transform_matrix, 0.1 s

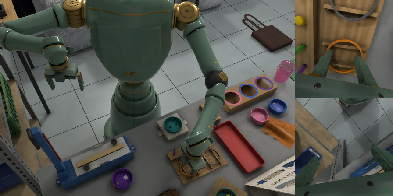R 363 -242 234, 0 0 -100, 0 100 0, 110. L 595 276 28, 0 0 -100, 91 41 0, 48. Base. Camera 1062 108 1058, -62 -2 -78, -4 100 1
right matrix: -1.000 0.000 0.000 0.363 0.000 1.000 0.000 -0.242 0.000 0.000 -1.000 0.234; gripper: 0.110
left matrix: -0.407 0.913 0.001 0.595 0.913 0.407 0.003 0.276 0.003 0.002 -1.000 0.028; gripper: 0.048
base: 0.000 0.000 0.000

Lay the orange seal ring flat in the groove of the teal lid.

right matrix: -1.000 0.000 0.000 0.362 0.000 1.000 -0.001 -0.242 0.000 -0.001 -1.000 0.234
left matrix: -0.407 0.913 0.002 0.596 0.913 0.407 0.003 0.276 0.002 0.003 -1.000 0.038; gripper: 0.052
